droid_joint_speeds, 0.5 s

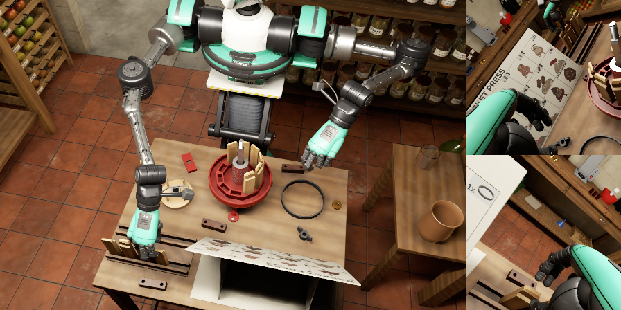R joints 91 17 -92 48 67 -55 39, 716 -116 155, 0 0 -100, 100 0 0, 25, tips 15 27 124, 24 67 125, 6 67 125, -10 40 66, -21 39 59. L joints 102 87 -83 124 94 -65 7, 424 271 275, 1 0 -100, -85 52 -1, 25, tips 15 -27 125, 24 -67 126, 6 -67 126, -10 -40 66, -22 -39 60. Torso joints 306. Base. Camera 1075 179 1146, -58 -12 -81, -21 98 0

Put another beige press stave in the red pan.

[-0.08, -0.05, -0.01, -0.07, -0.04, 0.07, 0.02, 0.85, 0.000, 0.013, 0.000, 0.000, -0.007, 0.000, 0.000, -0.008, 0.000, 0.000, 0.000, 0.000, 0.000, 0.000, 0.000, 0.00, 0.00, 0.00, 0.00, 0.00, 0.00, 0.00, 0.73, 0.000, 0.000, 0.000, 0.000, 0.000, 0.000, 0.000, 0.000, 0.000, 0.000, 0.000, 0.000, 0.000, 0.000, 0.000, 0.000, 0.000, 0.000, 0.000]
